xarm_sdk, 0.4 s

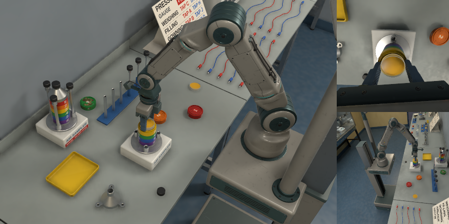R 467 136 172, 0 0 -100, 13 -99 0, 54. Base. Camera -51 996 1249, 32 -63 -71, -85 -52 8
arm.set_servo_cartesian([467.4, 136.0, 171.6, 179.9, 0.0, 7.7])
arm.set_gripper_position(415)
base.move(0.0, 0.0, 0.0)

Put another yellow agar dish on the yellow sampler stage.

arm.set_servo_cartesian([467.1, 136.5, 168.9, 180.0, 0.0, 7.7])
arm.set_gripper_position(531)
